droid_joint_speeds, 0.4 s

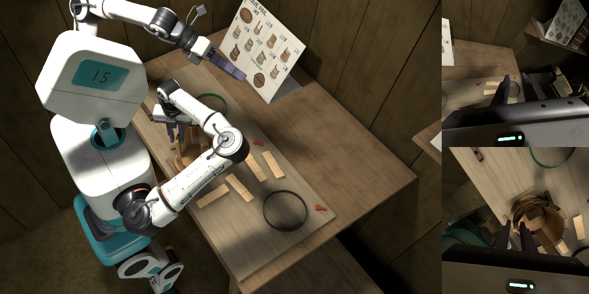R joints 112 2 -94 105 -69 82 48, 301 61 146, 0 -1 -100, 79 -62 0, 25. L joints 151 22 -106 92 -57 51 77, 472 -66 491, 58 -56 -60, -14 -79 60, 30. Torso joints 380. Base. Camera 2 -705 1299, 30 47 -83, 84 -54 0

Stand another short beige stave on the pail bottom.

[0.12, 0.19, 0.06, 0.22, 0.12, 0.02, 0.35, 0.64, -0.10, 0.17, -0.07, 0.39, 0.09, -0.12, 0.21, 0.76, 0.000, 0.000, 0.000, 0.000]
